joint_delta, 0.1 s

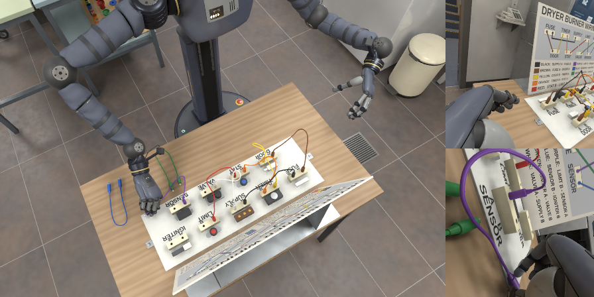R joints 72 80 -120 100 -24 -35 84, 493 -525 18, 32 -51 -80, 94 30 19, 6, tips 15 32 125, 15 62 126, 6 44 74, -10 40 66, -21 39 59. L joints 17 32 3 89 88 -74 0, 539 236 140, -16 -79 -59, -96 25 -9, 96, tips 15 12 123, 21 -106 124, 4 -106 125, -13 -107 122, -28 -104 102. Torso joints 762. Camera 941 -442 1131, -42 20 -89, 51 86 -4

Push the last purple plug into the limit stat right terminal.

R478480497510474416496501t500500500i500500500m500500500r500500500l500500500
